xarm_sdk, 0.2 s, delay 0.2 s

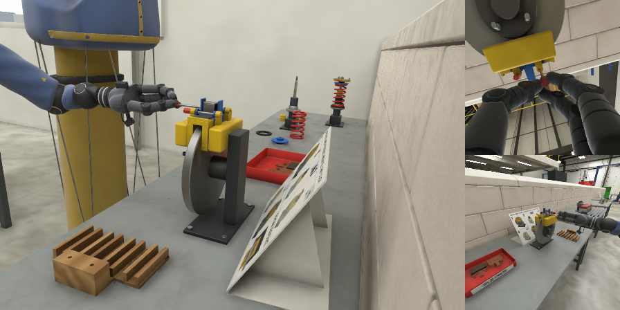R 668 -252 301, 93 37 4, -36 88 30, 0, tips 0 -11 176, 15 15 179, -15 3 175. Base. Camera 1347 -891 463, -56 77 -31, 80 60 6
arm.set_servo_cartesian([668.2, -252.3, 300.8, 83.3, 72.3, 105.4])
arm.set_gripper_position(0)
arm.move_thumb(0.0, -10.8, 175.9)
arm.move_index(15.2, 14.7, 178.8)
arm.move_middle(-15.2, 3.3, 175.0)
base.move(0.0, 0.0, 0.0)

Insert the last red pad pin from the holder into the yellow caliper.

arm.set_servo_cartesian([675.2, -249.9, 300.5, 83.6, 72.3, 105.7])
arm.move_thumb(0.0, -1.6, 171.9)
arm.move_index(15.2, -0.7, 172.3)
arm.move_middle(-15.2, 1.6, 174.2)
base.move(-0.1, 0.0, 0.0)
